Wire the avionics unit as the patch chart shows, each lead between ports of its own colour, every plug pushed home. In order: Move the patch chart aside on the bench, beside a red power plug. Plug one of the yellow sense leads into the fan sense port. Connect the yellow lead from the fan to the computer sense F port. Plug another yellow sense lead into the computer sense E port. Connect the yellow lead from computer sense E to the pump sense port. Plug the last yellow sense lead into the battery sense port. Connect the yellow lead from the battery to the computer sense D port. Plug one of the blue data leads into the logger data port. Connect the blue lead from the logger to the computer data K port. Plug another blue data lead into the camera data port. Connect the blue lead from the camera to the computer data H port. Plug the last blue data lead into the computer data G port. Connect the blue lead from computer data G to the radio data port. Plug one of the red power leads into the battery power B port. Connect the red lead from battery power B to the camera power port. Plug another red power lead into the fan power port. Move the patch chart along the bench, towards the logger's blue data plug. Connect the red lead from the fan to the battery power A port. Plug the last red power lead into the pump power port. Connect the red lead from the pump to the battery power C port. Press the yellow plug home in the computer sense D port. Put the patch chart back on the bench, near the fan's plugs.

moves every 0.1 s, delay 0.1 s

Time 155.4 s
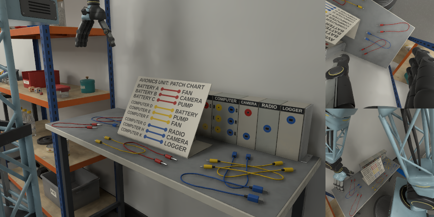C514 R412493586500600500405500532152t500408676i530590678m500590678r470590678e397329520

hold
R500502500
R500509500e500509500
R500517500e500518500
R500525499e500524501
R500527500e501525503
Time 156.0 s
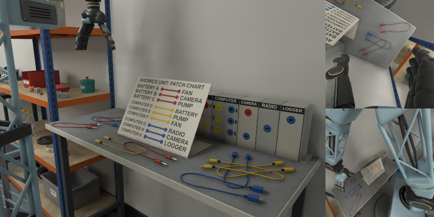C514 R412498586500600499405500532152t500408676i530590678m500590678r470590678e397333520

R500526500e501524503
R501522500e500522500
R501521500e500521499
R500519499e500521498
R500513500e499517495
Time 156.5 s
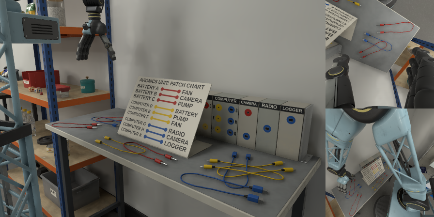C514 R412511585500600500405500532152t500408676i530590678m500590678r470590678e397345521

hold
hold
hold
hold
hold
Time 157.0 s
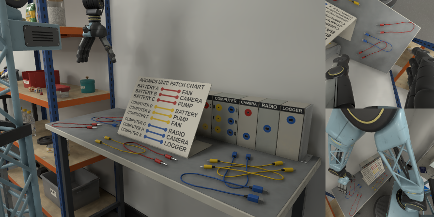C514 R412513586500600500405500532152t500408676i530590678m500590678r470590678e397349520

B497500500
B486500500
B471500500
B459500500
B456500500
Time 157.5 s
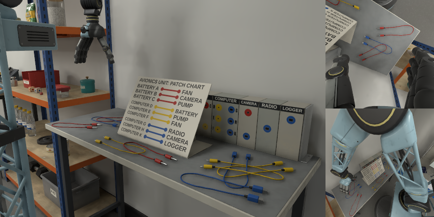C514 R410513578500600499405500532152t500408676i530590678m500590678r470590678e395349514

B463500500
B479500500
hold
hold
R500501501
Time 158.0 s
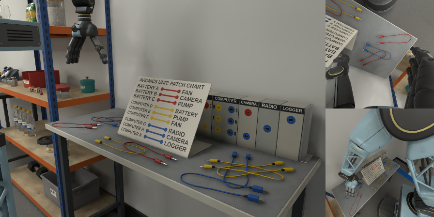C514 R406513566500600500405500532152t500408676i530590678m500590678r470590678e390349500

hold
hold
hold
hold
hold
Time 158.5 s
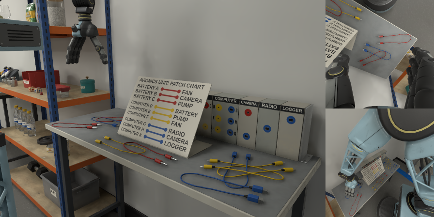C514 R406513566500600500405500532152t500408676i530590678m500590678r470590678e390349501

hold
Ri500504499r500504499
Ri500514494r500514494
Ri500522488r500522488
Ri500520488r500520488
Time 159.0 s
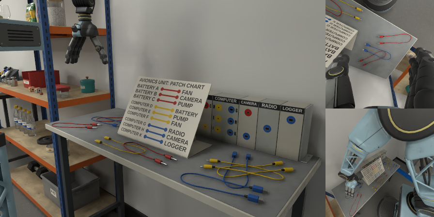C514 R406513566500600500405500532152t500408676i530599675m500590678r470599675e390349501

Ri500516489r500516489
Ri500513490r500513490
Ri500510492r500510492
hold
Rt500501500
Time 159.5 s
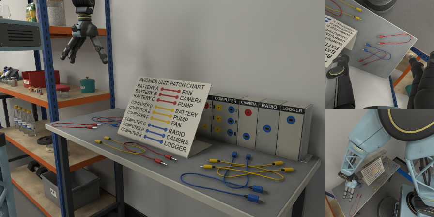C514 R406513566500600500405500532152t500407676i530624658m500590678r470624658e390349501

R504500499501506500500t500504500m500496500
R509501497502513499500t500507500m500493500
R512501496503518499500t500509500m500490500
R513502496504519500500t500510500m500490500
R513502496504519500500t500510499m500490499
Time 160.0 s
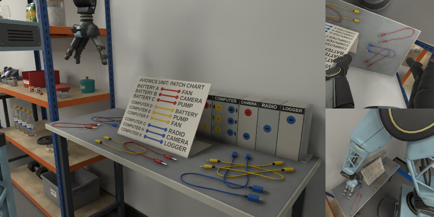C514 R409513565501600503413499549141t500416676i530624657m500580679r470624657e390349500

R514501496503520500500t500508499m500490499
R513501496503520500500t500506500m500490500
R513501496503519500500t500506500m500490500
R513502495503519500500t500507500m500489500
R513501495503519500500t500508500m500489500
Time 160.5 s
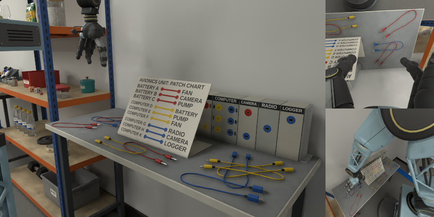C514 R416514563502600508436496576113t500427676i530624657m500564678r470624657e390348499

R513501495504519500500t500508500m500489500
R513501496504519500500t500508500m500489500
R514502495503519501500t500509500m500489497
R513502495503519501500t500509500m500489492
R514502495504519501500t500509500m500489487
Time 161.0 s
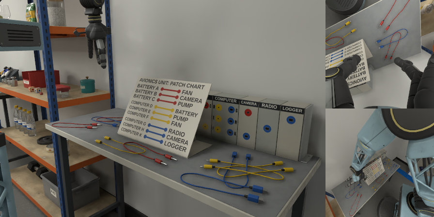C514 R423515561505599512466490593084t500439676i530624657m500546676r470624657e390348499

R513501495504519501500t500509500m500490486
R513501494504519501500t500509499m500490490
R513502494504518501500t500509495m500490495
R513502494504518502500t500510490m500490499
R513502495504519502500t500511486m500495500
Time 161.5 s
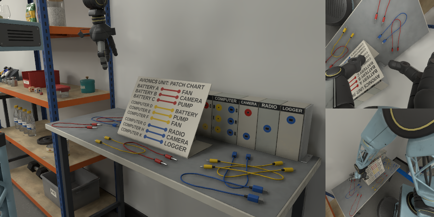C514 R430516558508598517499483599053t500453674i530624657m500529660r470624657e391348498

R513501494504519502500t500510486m500495500
R513502494505519502500t500510491
R513501494505519502500t500508496
R514502494505519502500t500507499
R513501495504519502500t500506500
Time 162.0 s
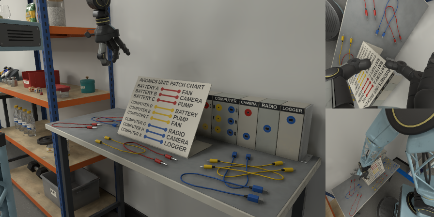C514 R437516556511597522534476591031t500469657i530624657m500523660r470624657e395348496

R513502494504519502500t500503501
R512501494505518502500t500505499i500499501m500493497r500499501
R513502493505518502500t500501500i500500499m500499500r500500499
R513501493505518503500t500501500m500499500
R512502494506519503500t500501500i500502498m500503501r500502498
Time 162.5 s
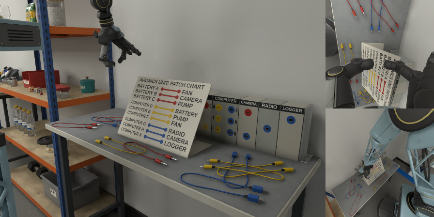C514 R444517552515596525563471572022t500474657i530622659m500520659r470622659e400348494

R513501494506519503500t500501500i500505496r500505496
R513501493506518503500
R513501493506518503500t500501500i500502498r500502498
R512502493506518503500
R513502493506518504500
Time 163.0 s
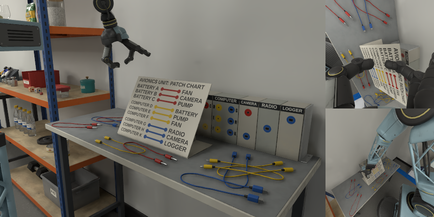C514 R450518549520594529584469544024t500475658i530625657m500522660r470625657e410348488

R513502493506518504500e529503480
R513501493506518504500e530504478
R513501493506518504500e530505477
R513501493507518504500e530506477
R512502492507518503500e529507478
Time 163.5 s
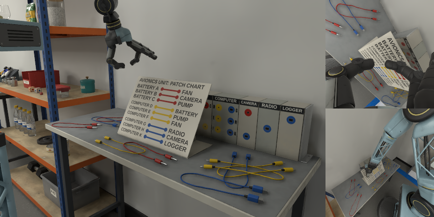C514 R457519546523592532595472511023t500475658i530624657m500522660r470624657e424350479

R512502493507518503500e529508477
R512502493507518504500e528509477
R513502492507517504500e526509477
R513502492508517504500e525509477
R512502492508517504500e525510477
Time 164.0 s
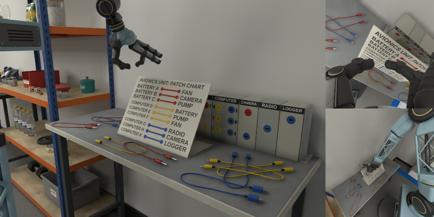C514 R463520542528590534595479476023t500475658i530624657m500522660r470624657e437354468

R512502493508517504500
R512502492508518504500
R512502492508518505500
R512502492508517505500
R512502492508517504500
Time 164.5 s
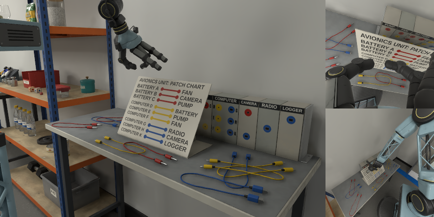C514 R470521538533587537583492445023t500475658i530624657m500522660r470624657e449359457

R512502491508517504500
R512502491509517504500
R512502492509517504500e523519472
R512502492509517504500e522519473
R512502492509517504500
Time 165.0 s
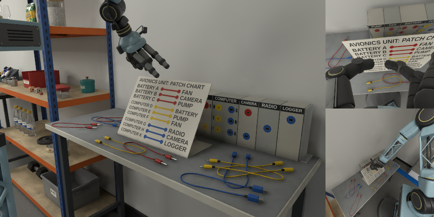C514 R476522534538584538562508422023t500475658i530624657m500522660r470624657e459366445

R511502492509516504500
R508502494507511503500
R504501497504505501500
hold
R499500501500500500500
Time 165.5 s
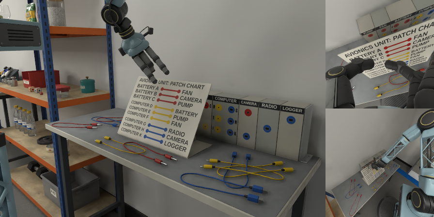C514 R481522531541582540545520413023t500475658i530624657m500522660r470624657e466373435

R499500500
Rt500499500m500501500
R501496500497504501500t500496500m500505500
R501490501492510502500t500494500m500506500
R504487504490514503500
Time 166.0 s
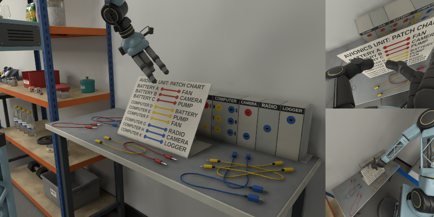C514 R481522530542583536541518411028t500473658i530624657m500525660r470624657e465372436

R508490506489515504500e472477540
R514494504490515505500
R516498504490515506500
R515499505490515506500
R514500506490515506500
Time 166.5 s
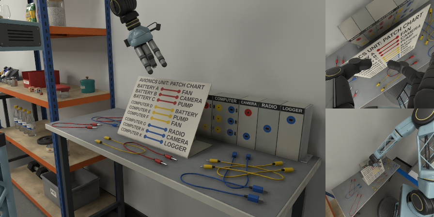C514 R486518532541591510516504401035t500469657i530624657m500528660r470624657e454363454

R515501505490516507500
R516502504491516508500
R516502504492516508500
R515502504493516508500
R515502504493516508500e520527508
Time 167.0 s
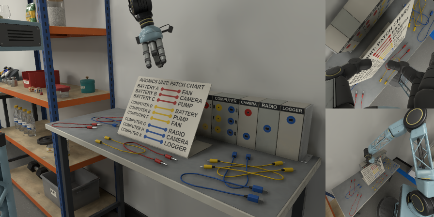C514 R494519534527595486488489401035t500469658i530624657m500528660r470624657e460371461

R515503504493516509500
R516504504494517509500
R515504504495517509500
R514504504495516509500
R514505503496516509500
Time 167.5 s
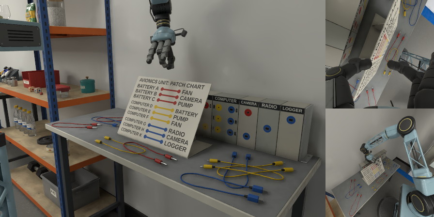C514 R501521535505596471462475411035t500469658i530624657m500528660r470624657e469385465

R514507503496516509500
R512509502497516509500
R509511502497517509500
R506513500498517509500
R503512500499514508500
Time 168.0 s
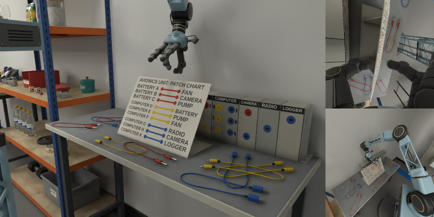C514 R506525536480592467443462427035t500469658i530624657m500528660r470624657e477400469

R501507499499508505500
hold
hold
hold
R497511496t500501500
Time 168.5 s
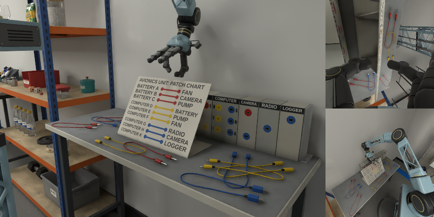C514 R507527536471590469439457434035t500469658i530624657m500528660r470624657e480407469

R493522492
R491525491
R493521493
R494517494
R495513495
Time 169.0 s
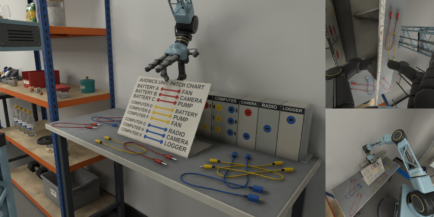C514 R504536533471590469439457434035t500470657i530624657m500528660r470624657e481410468

R497507498
hold
R500500500
Rt500501500m500499500
Rt500505500m500495500
hold
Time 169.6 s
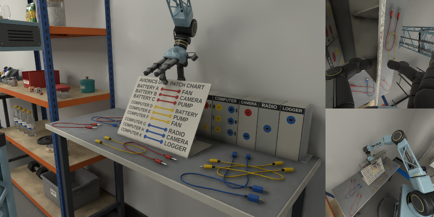C514 R503540532471590469439457433034t500470657i530624657m500528660r470624657e482411468

Rm500495500
Rt500503500m500495500
Rm500495500
Rt500503500m500495500
Rt500503500m500495500
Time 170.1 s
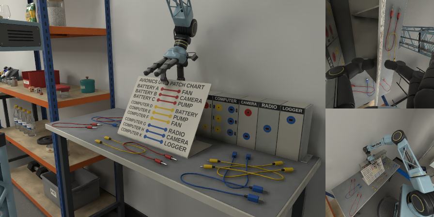C514 R503540532471590469439457433021t500476658i530624657m500520660r470624657e482411468

Rt500504500m500495500
Rt500504500m500495500
Rt500504500m500495500
Rt500504500m500495500
Rt500504499m500495500
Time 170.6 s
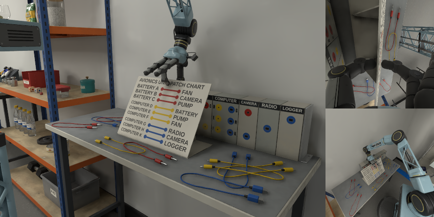C514 R503540532471590469439457433009t500480658i530624657m500513660r470624657e482411468

Rt500505499m500495500
Rt500505500
Rt500501500m500500501
Rt500506496i500497502m500489493r500497502
Rt500513491i500493506m500477483r500493506
R498498499t500519486i500492506m500470475r500492506
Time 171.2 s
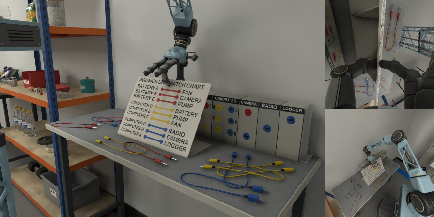C514 R503540532471590469439457433000t500485658i530623658m500508660r470623658e482411468

R494491494t500518487i500492506m500471476r500492506
R489483488t500519487i500492506m500470476r500492506
R491480490501500499500i500492505r500492505
R496482495t500519488i500492505r500492505
R500489500i500492505r500492505
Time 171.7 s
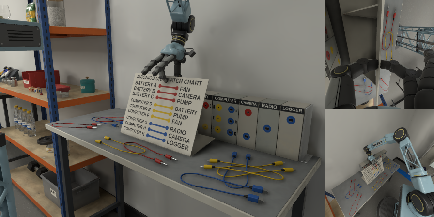C514 R499535529471591469439458433000t500486657i530611667m500506659r470611667e481405464

R501494501i500492505r500492505
Ri500492505r500492505
Ri500492504r500492504
R498498499
R491491496
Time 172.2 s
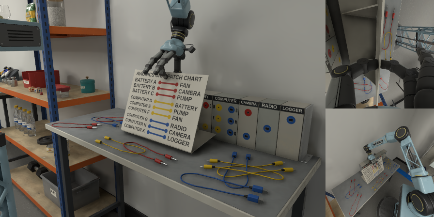C514 R499532529472591469439458433000t500487657i530599675m500506660r470599675e480403463

R482484492501500499500
R468484491
R458489492502500498500
R452493498503500498500
R450494503503500498500
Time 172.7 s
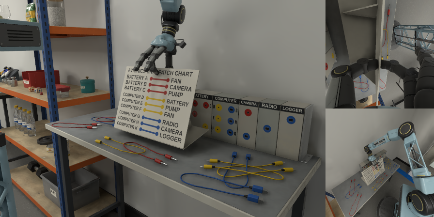C514 R488527525474592471438461432000t500487657i530596676m500506660r470596676e476392459

R450495508503500498500
R451495513503500498500
R453495518503500498500
R454495521503500498500
R455496524503500498500
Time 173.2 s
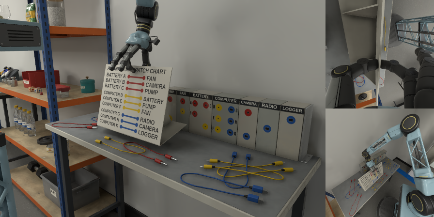C514 R465525529478594475436467430000t500487657i530596676m500506660r470596676e467381462

R457496526503500498500
R459496528504500498500
R460496531504500498500
R462496533504500497500
R464496535504500497500
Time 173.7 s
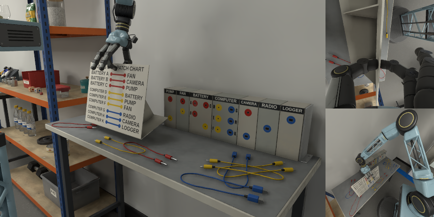C514 R441523544483597481434475429000t500487657i530596676m500506660r470596676e459376474

R466496537504500497500
R469496538504500497500
R471497541504500497500
R474497543504500497500
R477497544504500497500
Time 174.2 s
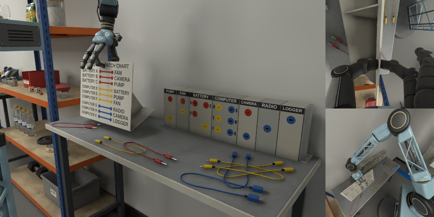C514 R424522564489599487433483428000t500487657i530596676m500506660r470596676e450376489

R481497545505500497500
R486498547505500496500
R491498548505500496500
R499498549505500496500
R507500546505500496500
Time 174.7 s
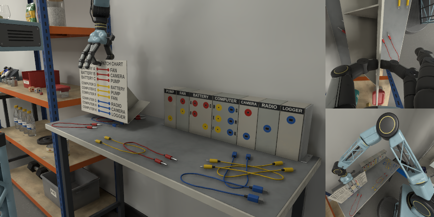C514 R415521588495600493432491427000t500487657i530596676m500506660r470596676e442380504

R513508535504500497500
R515517523504500497500
R513523512
R509522505t500518488i500499501m500470475r500499501
R504514501
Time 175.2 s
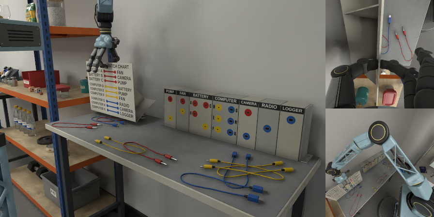C514 R420526604499600498432498427000t500487657i530596676m500506660r470596676e441389514

hold
R500500499
hold
R502500501t500517489m500471477
R508500508t500514492i500499500m500475482r500499500
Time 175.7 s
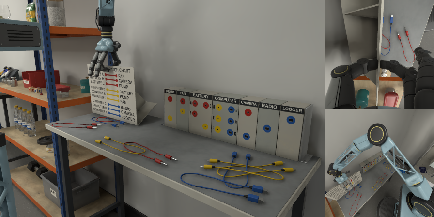C514 R422531605499600499432499427000t500487657i530595677m500506659r470595677e442391515

R516501517t500511494m500480486
R520502523t500508496i500499500m500484489r500499500
R521504523t500507497m500486491
R520506522t500506497m500487492
R521507521501500499500t500506497m500489493
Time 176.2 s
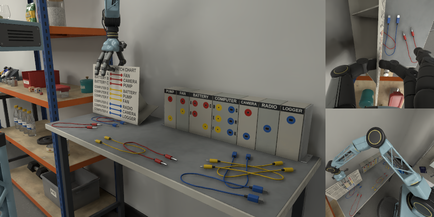C514 R429531613499600499432498426000t500485658i530594677m500507660r470594677e444398518

R521509522t500506497
R520511521m500490494
R519511521t500506497i500501499m500490495
R519511520m500491495r500501499
R518511520
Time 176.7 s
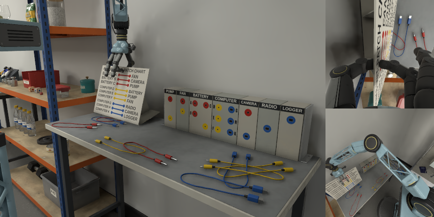C514 R440534624499600499432499426001t500483659i530594677m500507659r470594677e445409523

R517511518t500506497m500493497r500501500
R511508511t500502499m500497499r500500501
R504505504t500501499i500499500m500499500r500499501
Rt500501499m500500501
Rt500500499r500499500
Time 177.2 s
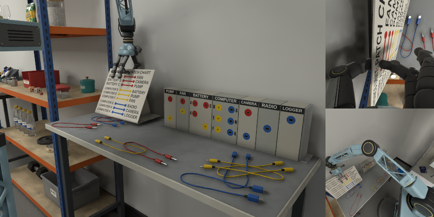C514 R446537632499600499432499427004t500481660i530594676m500508659r470594677e444418527

Rt500500499m500501501
Rt500498499m500503500
Rt500494499i500510496m500510500r500511495
Rt500491499i500521489m500515500r500517491
R500499500t500494499m500511501r500521487
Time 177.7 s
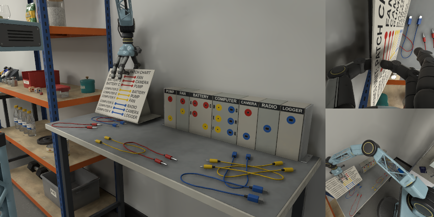C514 R446538631500600500432500426011t500478659i530596675m500513659r470596676e444418527

Rt500499500i500516489m500505501r500519487
Rt500502500i500512491r500514489
R500498500i500510492r500508493
R500490500r500504496
R500480500t500501500r500503498
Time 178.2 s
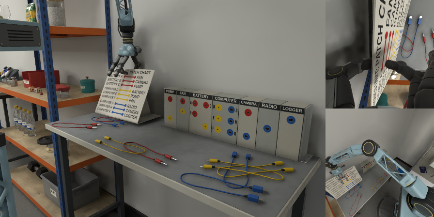C514 R446538631500600500432500426025t500474658i530621660m500523660r470622659e444417527

R500469500
R500465500i500501499
R500474500
hold
R500500500
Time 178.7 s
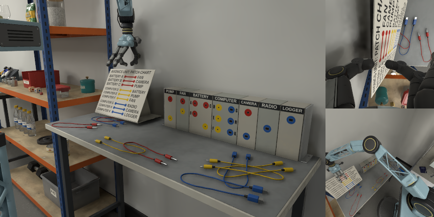C514 R446524631500600500432500426025t500475658i530624657m500523660r470625657e444410525

hold
R501499498500499500500t500499500m500501500
R506496489499492499500
R512495478497485498500
R517499469497481497500
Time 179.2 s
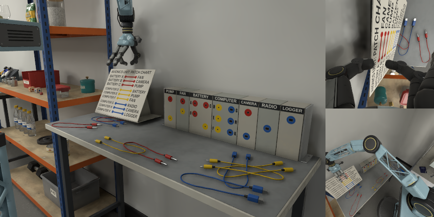C514 R447524630500600499436500424026t500474658i530624657m500523660r470625657e444409523

R518505465497481497500
R520509464497481497500
R520510465497481496500
R519511464497481496500
R518510465497481496500
